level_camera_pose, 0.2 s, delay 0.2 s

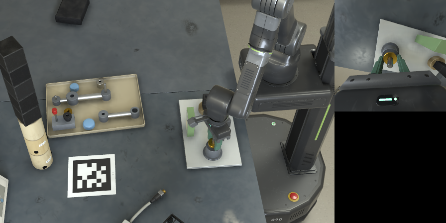R 181 1512 1052, 0 100 0, -40 0 91, 38. Base. Camera 2353, 1 79 61, 100 -1 0
R545878513500600500460500591038 B500500500

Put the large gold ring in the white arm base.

R545880513500600500460500591001
